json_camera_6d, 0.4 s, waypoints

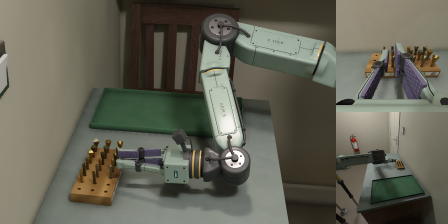R -97 111 1261, -99 -3 13, 13 -47 87, 11. Base. Camera 790, 4 -87 -49
{"arm": {"position": [-0.097, 0.111, 1.261], "rotation": [-0.033, -0.884, -0.467, 0.132, -0.467, 0.874], "gripper": 0.011}, "base": [0.000, 0.000, 0.000]}

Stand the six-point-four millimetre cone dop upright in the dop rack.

{"arm": {"position": [-0.097, 0.110, 1.261], "rotation": [-0.034, -0.883, -0.468, 0.137, -0.468, 0.873], "gripper": 0.012}, "base": [0.000, 0.000, 0.000]}
